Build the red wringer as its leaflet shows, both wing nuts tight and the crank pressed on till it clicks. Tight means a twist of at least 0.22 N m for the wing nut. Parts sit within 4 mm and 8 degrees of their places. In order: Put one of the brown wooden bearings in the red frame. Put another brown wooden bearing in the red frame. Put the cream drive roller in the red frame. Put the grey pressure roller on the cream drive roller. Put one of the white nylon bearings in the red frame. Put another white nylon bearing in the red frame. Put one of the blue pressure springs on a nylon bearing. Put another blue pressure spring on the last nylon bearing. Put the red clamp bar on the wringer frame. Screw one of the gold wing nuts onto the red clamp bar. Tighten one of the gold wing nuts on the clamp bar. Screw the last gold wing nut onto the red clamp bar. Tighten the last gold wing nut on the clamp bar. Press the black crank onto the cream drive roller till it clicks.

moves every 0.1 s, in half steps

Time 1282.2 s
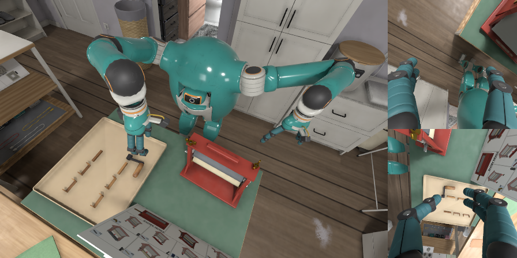C554 R468618322499600500485500401042t500470646i512529647m488529646e435584384 L595650349500600500400500494126t500575645i512426647m488426647e646604402

R497510501500492500500t500501500
R493520503500484500500t500505499i500497500m500497500
R488530504500476500500t500502500i500498500m500498500
R485536504500470500500t500505499i500496499m500496499
R482540505500468500500t500499500i500500501m500499500
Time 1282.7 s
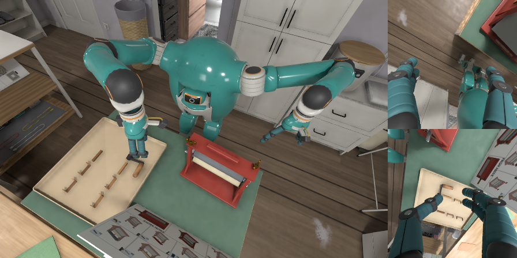C554 R466626323499600500505500400035t500474645i512526646m488526646e430588384 L595650349500600500400500495126t500575645i512426647m488426647e646604402

R485540504500466500500i500501500
R485540504501466498500m500501501
R484540506501466498500
R484540506500466500500
R485540504500466500500e478518504
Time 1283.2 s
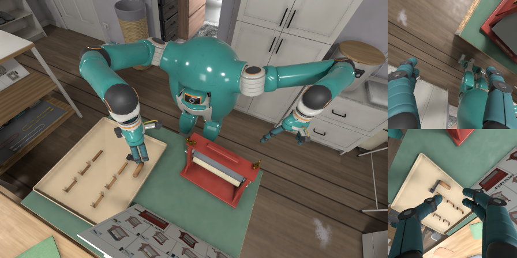C554 R462637324500600500537500407038t500472645i512527646m488527647e422595385 L595650349500600500400500495126t500575645i512426647m488426647e646604402

R485540504500468500500e479514505
R487540505500468500500
R486542507500466500500
R484540506500466500500
R485540504500466500500
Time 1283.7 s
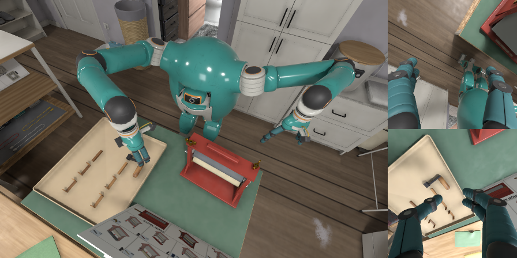C554 R458648325500600500565500424038t500472645i512527646m488527647e416600386 L595650349500600500400500495126t500575645i512426647m488426647e646604402

R485540504500466500500
R484540506500468500500
R484542506501468498500
R482544505500468500500
R482550505500470500500
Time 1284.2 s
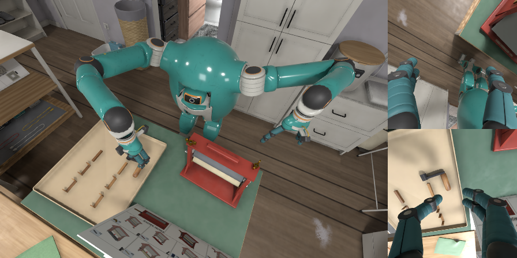C554 R453660327500600500585500447038t500472645i512527646m488527647e410607388 L595650349500600500400500495126t500575645i512426647m488426647e646604402

R483558503500474500500
R483564503500478500500e488524504
R482562505500480500500e487524505
R485554504500482500500
R488546504500486500500
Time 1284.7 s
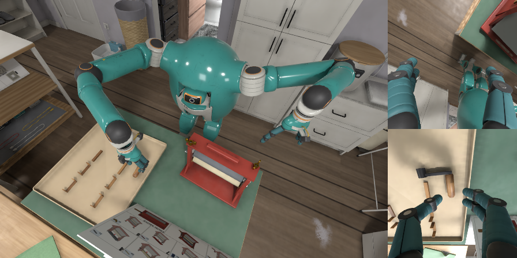C554 R449676328500600500594500465038t500472645i512527646m488527647e406615389 L595650349500600500400500495126t500575645i512426647m488426647e646604402

R492530502500490500500
R496516502
R500506500
hold
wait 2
R500502500
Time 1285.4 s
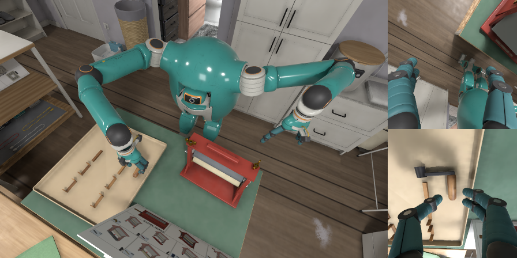C554 R448679328500600500595500468038t500472645i512527646m488527647e405618390 L595650349500600500400500495126t500575645i512426647m488426647e646604402

R500506500
R501512498
R501512498
R500510500
R500510500
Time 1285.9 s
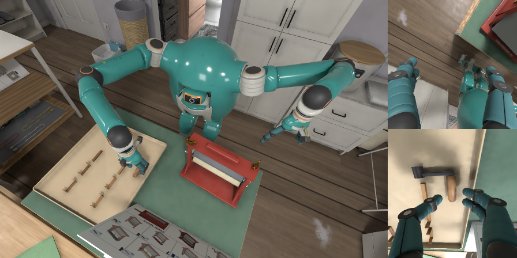C554 R448681328500600500595500468038t500472645i512527646m488527647e405619390 L595650349500600500400500495126t500575645i512426647m488426647e646604402

R500512500
R500512500
R500512500
R500512500
R498512499
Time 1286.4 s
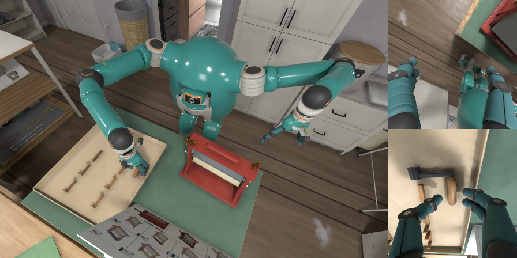C554 R448685328500600500595500468038t500472645i512527646m488527647e405621389 L595650349500600500400500495126t500575645i512426647m488426647e646604402

R498510499
R500510500
R502510501
R502512501
R500512500
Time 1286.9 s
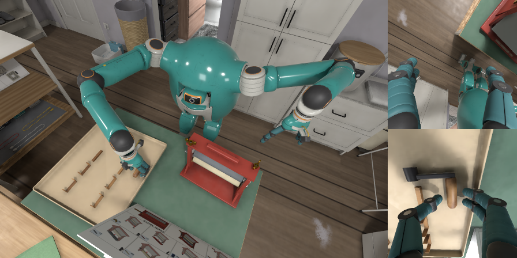C554 R448688328500600500595500468038t500472645i512527646m488527647e405622389 L595650349500600500400500495126t500575645i512426647m488426647e646604402

R500512500
R500508500
R500504500
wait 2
Rt500502500i500498500m500497499
Rt500510500i500489500m500488499
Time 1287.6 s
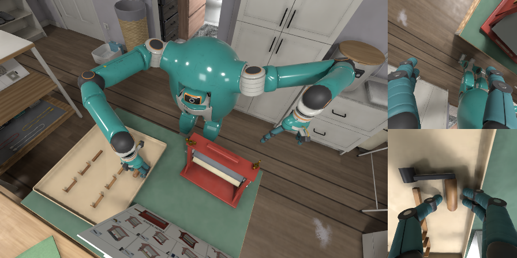C554 R448690328500600500595500468037t500472645i512527646m488527647e405623389 L595650349500600500400500495126t500575645i512426647m488426647e646604402

Rt500511500i500488500m500488500
Rt500511500i500489500m500489500
Rt500505499i500496499m500497499
Rt500514493i500490495m500490495
Rt500524487i500482491m500481491
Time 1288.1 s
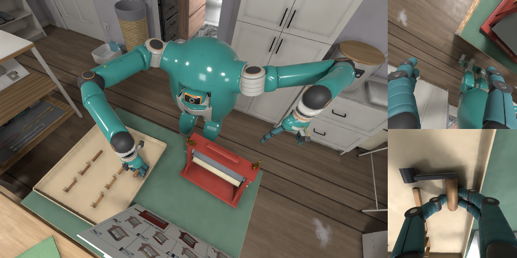C554 R448690328500600500595500468018t500482645i512517646m488517646e405623389 L595650349500600500400500495126t500575645i512426647m488426647e646604402

Rt500526485i500480490m500479490
Rt500528485i500478490m500477490
Ri500478491
Rt500527486
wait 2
R500490500
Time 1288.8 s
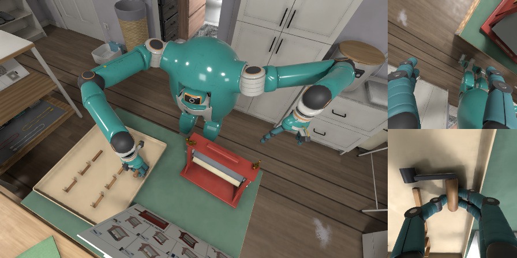C554 R448690328500600500595500468015t500484644i512516646m488516646e405623389 L595650349500600500400500495126t500575645i512426647m488426647e646604402

R500478500
R500464500502502501500
R502456501502504501500e504470498
R505458503503508502500
R506464506508514503500
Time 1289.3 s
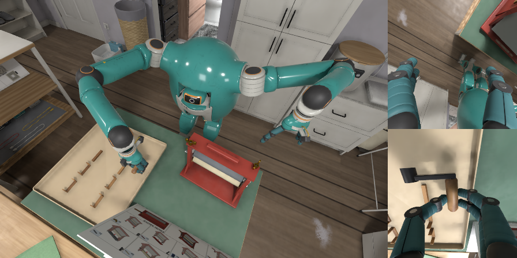C554 R449680329499600502593502464015t500484644i512516646m488516646e406618389 L595650349500600500400500495126t500575645i512426647m488426647e646604402

R508470506511520502500
R512476508512524503500
R512482511513526506500
R512484511514528507500
R512486511516528506500
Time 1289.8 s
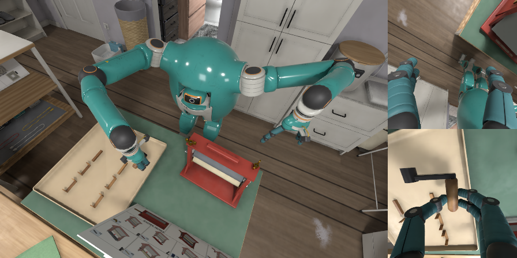C554 R452674331497599515582511443015t500484644i512516646m488516646e411615385 L595650349500600500400500494126t500575645i512426647m488426647e646604402

R512486511516530506500
R512486511516530506500
R512486511516528506500
R512486511514528504500
R511486512514530504500
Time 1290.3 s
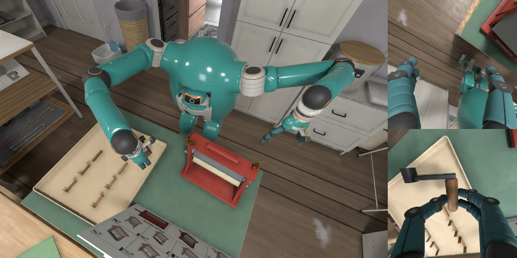C554 R455670335498596529562524425015t500484644i512516646m488516646e417614382 L595650349500600500400500495126t500575645i512426647m488426647e646604402

R511486512514528504500e517488492
R511488509514522504500e516492494
R508490506509518504500e511496495
R504496505506514502500
hold
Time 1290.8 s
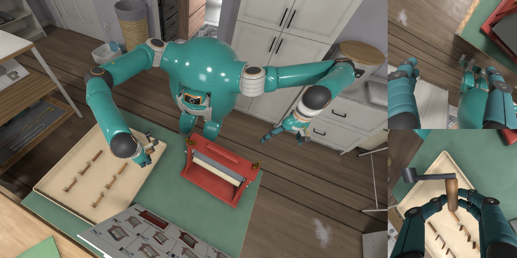C554 R457668337501593538547533418015t500484644i512516646m488516646e420612380 L595650349500600500400500495126t500575645i512426647m488426647e646604402

R500498500502502501500
hold
hold
hold
hold
R505502503503506499500
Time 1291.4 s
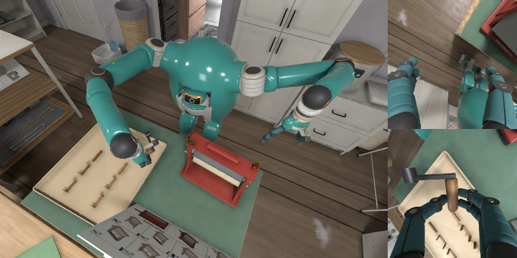C554 R457668337501592538546534418015t500484644i512516646m488516646e420612380 L595650349500600500400500495126t500575645i512426647m488426647e646604402

R508504506506512502500e507494497
R513506506509520504500e513490495
R514508507514526504500e514500493
R516510508516530506500e514506493
R517512511516530506500
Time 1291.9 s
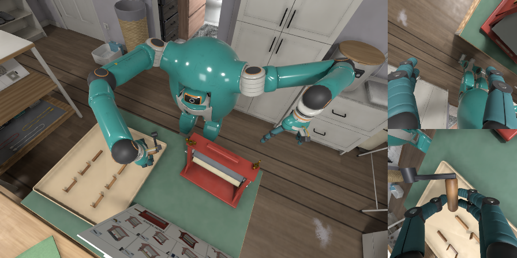C554 R460670339506588547528543414015t500484644i512516646m488516646e423612378 L595650349500600500400500494126t500575645i512426647m488426647e646604402

R515510510514530504500
R516512508514528504500
R518508509516528506500
R518510509516530506500
R516510508514530504500
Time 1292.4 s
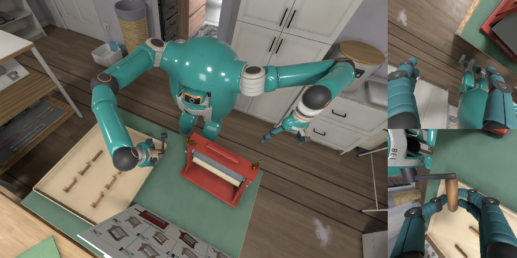C554 R465673342516582556501556417015t500484644i512516646m488516646e425616377 L595650349500600500400500495126t500575645i512426647m488426647e646604402

R514510507514528504500
R517512507514528504500
R520514506514528504500
R523514501514528504500
R524516497514526504500
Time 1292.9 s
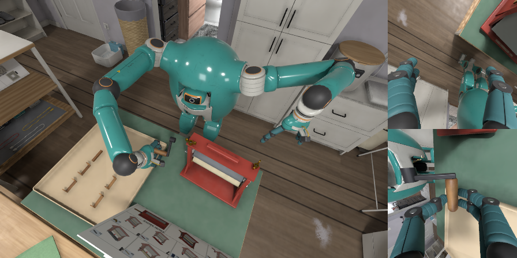C554 R471676344528575560477566428015t500484644i512516646m488516646e425621377 L595650349500600500400500495126t500575645i512426647m488426647e646604402

R524520492511522505500
R525518488508518503500
R522516488506514502500
R516512491504510501500
R508506496
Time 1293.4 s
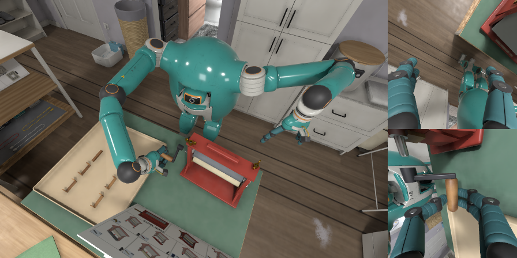C554 R477681341536571561465570438015t500484644i512516646m488516646e429626375 L595650349500600500400500494126t500575645i512426647m488426647e646604402

hold
R500500500500500500500
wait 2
R501498498
R504498498500502500500
R508498496498504499500
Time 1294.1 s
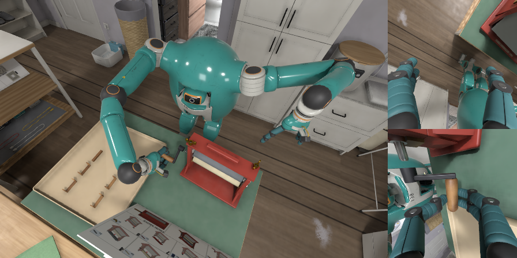C554 R478681341537571560464571439015t500484644i512516646m488516646e430626374 L595650349500600500400500495126t500575645i512426647m488426647e646604402

R508500496
R507500497
hold
R501498498
hold
hold
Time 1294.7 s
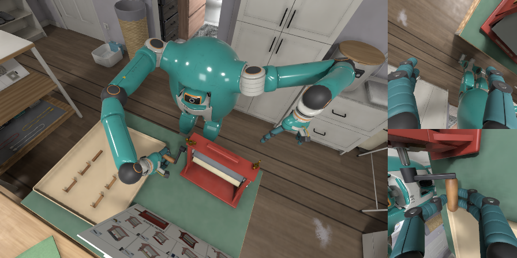C554 R479681340538571559464570439015t500484644i512516646m488516646e431626374 L595650349500600500400500495126t500575645i512426647m488426647e646604402

hold
R500500500501502498500
hold
R499500497i500477490
R499500497498500499500
R501500498
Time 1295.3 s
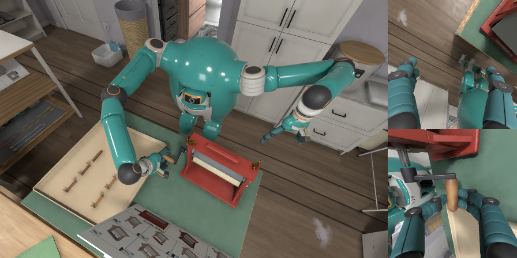C554 R479681340539571559464571439015t500484644i512516646m488516646e430626374 L595650349500600500400500495126t500575645i512426647m488426647e646604402

R501498498
R502498497
hold
R503500499
R503500499
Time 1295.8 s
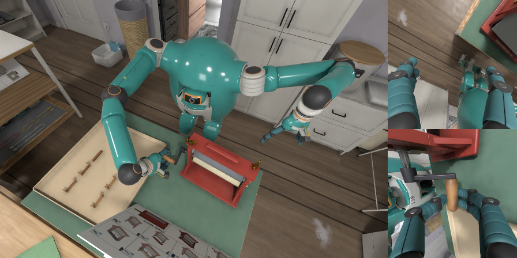C554 R479681339539571559464571439015t500484644i512516646m488516646e431626374 L595650349500600500400500495126t500575645i512426647m488426647e646604402

hold
R501498498
hold
hold
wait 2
R501500498
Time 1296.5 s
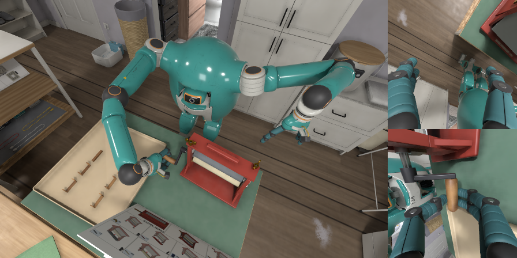C554 R480680339539571559464571439015t500484644i512516646m488516646e432626374 L595650349500600500400500495126t500575645i512426647m488426647e646604402

hold
R503500499
R504500498
R504500498
R504500498
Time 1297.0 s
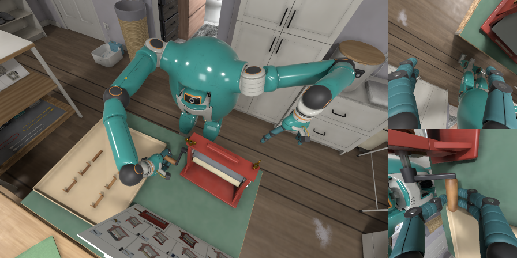C554 R481681339539571559464571439015t500484644i512516646m488516646e433627373 L595650349500600500400500495126t500575645i512426647m488426647e646604402

R504500498
R504500498
R504498498
hold
R502500497
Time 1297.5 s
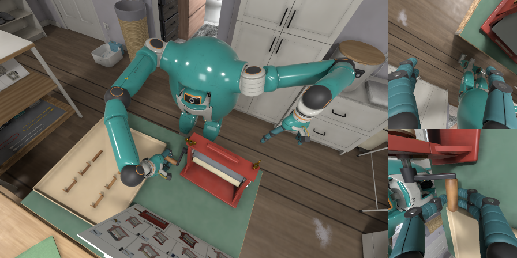C554 R482680338539571559464571439015t500484644i512516646m488516646e434627373 L595650349500600500400500495126t500575645i512426647m488426647e646604402

R504500498
R504500498
R504500498
R504500498
hold
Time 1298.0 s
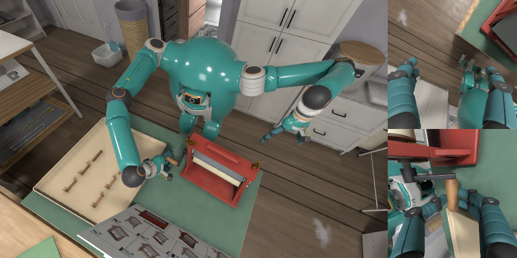C554 R483681337539571559464571439015t500484644i512516646m488516646e435627373 L595650349500600500400500495126t500575645i512426647m488426647e646604402

R504500498
R504500498
R504500498
R504498498
R504498498
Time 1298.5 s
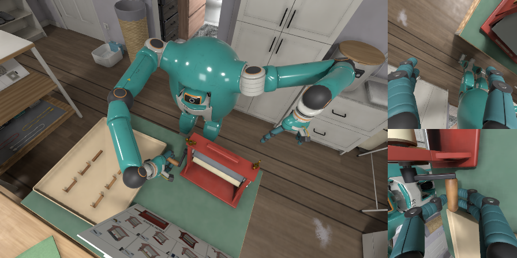C554 R484681337539571559464571439015t500484644i512516646m488516646e437627372 L595650349500600500400500495126t500575645i512426647m488426647e646604402

R504500498
Rt500526487i500477489
R503500499
hold
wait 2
R501500498
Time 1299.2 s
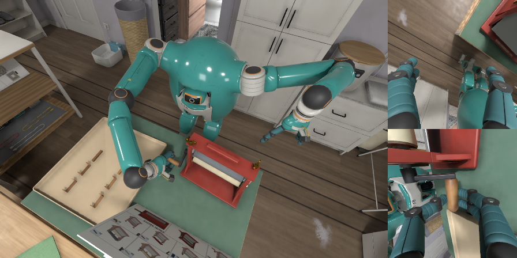C554 R484681337539571559464571439015t500483644i512516646m488516646e437628372 L595650349500600500400500495126t500575645i512426647m488426647e646604402

hold
R503500499
R504500498
hold
hold
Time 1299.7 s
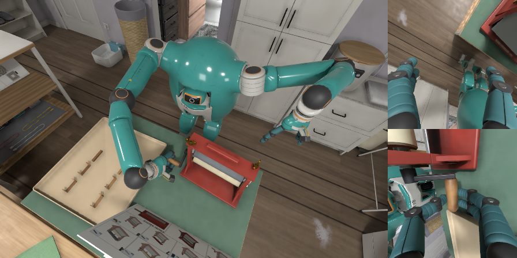C554 R484681336539571559464571439015t500483644i512516646m488516646e438628372 L595650349500600500400500495126t500575645i512426647m488426647e646604402

hold
R504498498
hold
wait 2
R505500496
hold
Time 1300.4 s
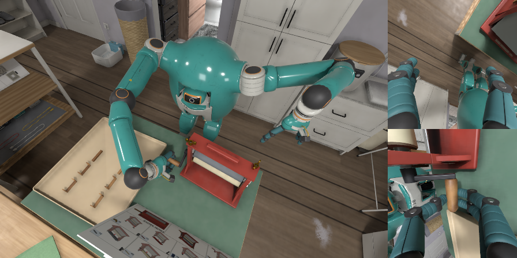C554 R484681336539571559464571439015t500483644i512516646m488516645e439628372 L595650349500600500400500495126t500575645i512426647m488426647e646604402

hold
R507500497
R508500496
hold
hold
R501500498
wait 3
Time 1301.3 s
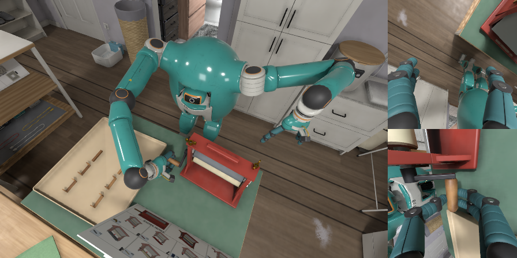C554 R484681336539571559464571439015t500483644i512516646m488516645e438628372 L595650349500600500400500494126t500575645i512426647m488426647e646604402

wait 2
R503500499
hold
R501500498
hold
R500500500
hold
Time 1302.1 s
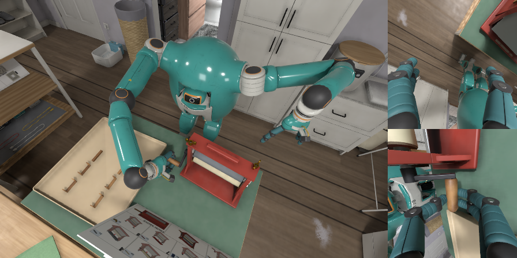C554 R484681336539571559464571439015t500483644i512516646m488516645e438628372 L595650349500600500400500495126t500575645i512426647m488426647e646604402

hold
hold
R499500502
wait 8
R497500501
hold
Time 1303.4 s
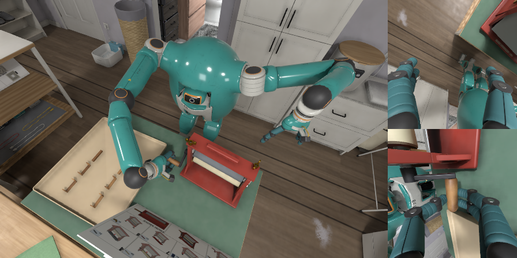C554 R484681337539571559464571439015t500483644i512516646m488516645e437628372 L595650349500600500400500494126t500575645i512426647m488426647e646604402

hold
R496500502
hold
R500500500
hold
hold
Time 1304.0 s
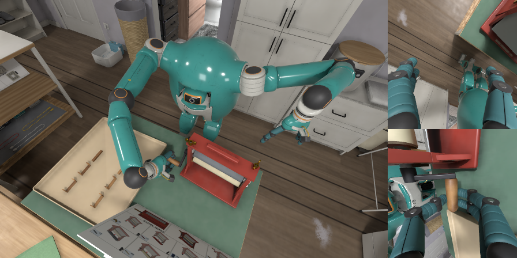C554 R484681337539571559464571439015t500483644i512516646m488516645e437628372 L595650349500600500400500495126t500575645i512426647m488426647e646604402

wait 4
Rt500522490i500481492m500482493
Rt500516494i500486494m500486495
Rt500511496i500489496m500490497
Rt500509497i500491497m500492497
Rt500507498i500493498m500493498
Rt500506498i500494498m500494498
Rt500505499m500495499
Ri500495498
R501502503t500504499m500496499
R502504504501500498500i500496499
R504506505504500498500
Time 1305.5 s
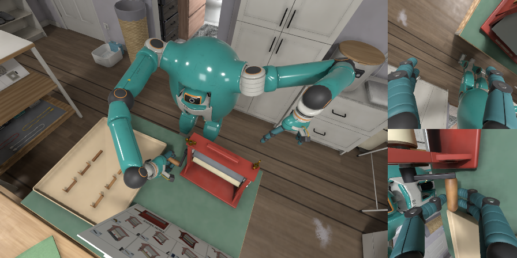C554 R484681337539570559464571439018t500482645i512517646m488517646e437628372 L595650349500600500400500495126t500575645i512426647m488426647e646604402

R506508506504500498500
R506508509t500503499i500495498
R506506509504500498500
R506506509
R506506509504500498500
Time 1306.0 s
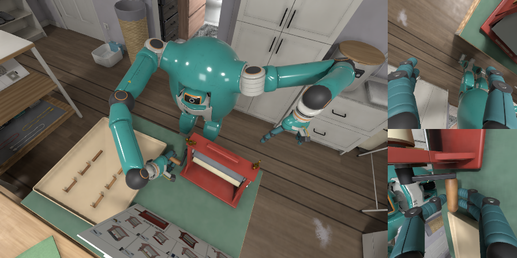C554 R485683339540568562465574442018t500482645i512517646m488517646e437630372 L595650349500600500400500495126t500575645i512426647m488426647e646604402

R506504509i500496498
R508506510504500498500
R506504509
R506504509502500497500
R505504511502500497500
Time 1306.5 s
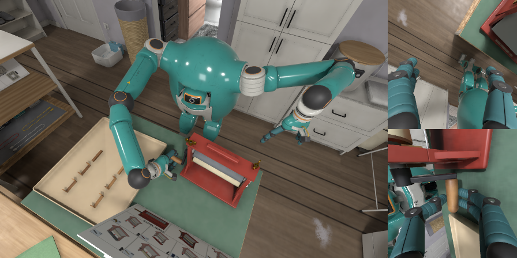C554 R487684341542565563467576444018t500482645i512517646m488517646e436632373 L595650349500600500400500495126t500575645i512426647m488426647e646604402

R507504512504500498500
R506502509504500498500
R508502510504500498500
R508502510504500498500
R505500511
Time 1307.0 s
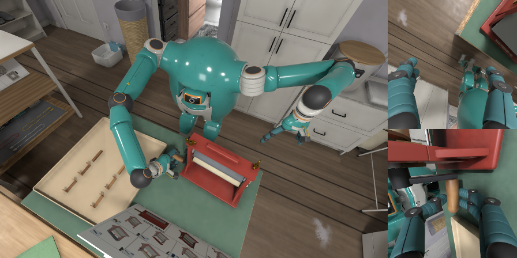C554 R489685344543562566469579447018t500483645i512518646m488517646e435634373 L595650349500600500400500495126t500575645i512426647m488426647e646604402

R505500511504500498500
R506500509
R506500509504500498500t500501500i500494499
R504500508
R504498505m500494498
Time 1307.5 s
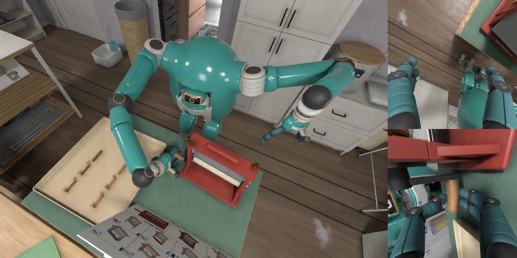C554 R490686347544559568470581449017t500483645i512518646m488518647e434635373 L595650349500600500400500495126t500575645i512426647m488426647e646604402

R501498503
hold
R500498500
hold
Ri500497499m500496499
Ri500499500m500499500
Rt500499500i500501500m500501500
Rt500497500i500502500m500502500
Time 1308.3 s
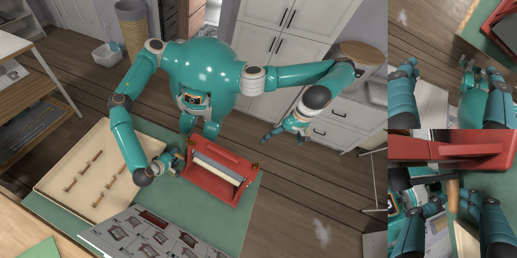C554 R490686347544559568470581449018t500483645i512519647m488518647e434635374 L595650349500600500400500495126t500575645i512426647m488426647e646604402

Rt500496500i500503499m500503499
R500500500t500494500i500505499m500505499
Rt500493500i500507499m500507499
Rt500494500i500505500m500505500
Ri500502500
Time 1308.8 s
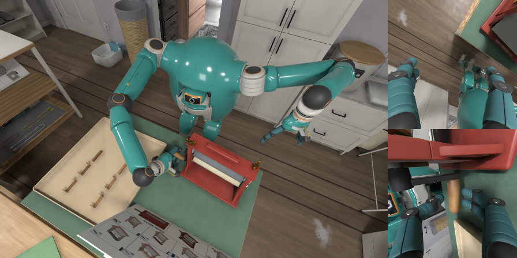C554 R490686347544559568470581449034t500475645i512526646m488526646e434635374 L595650349500600500400500495126t500575645i512426647m488426647e646604402

hold
hold
hold
R496496495
R493490488
R488482482
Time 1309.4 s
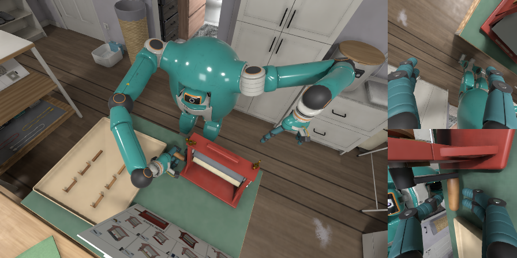C554 R489684345544559568470581449036t500473645i512526646m488526646e435635373 L595650349500600500400500495126t500575645i512426647m488426647e646604402

R485478480
R483476482
R485474487
R483472493
R481470497
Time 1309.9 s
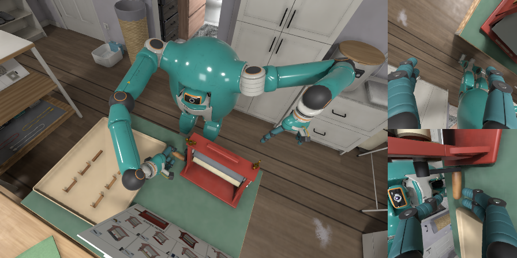C554 R484677342544559567470581449036t500473645i512526646m488526646e437632372 L595650349500600500400500495126t500575645i512426647m488426647e646604402

R481472499e489478502
R483474500
R487480501
R492488502
R496494499
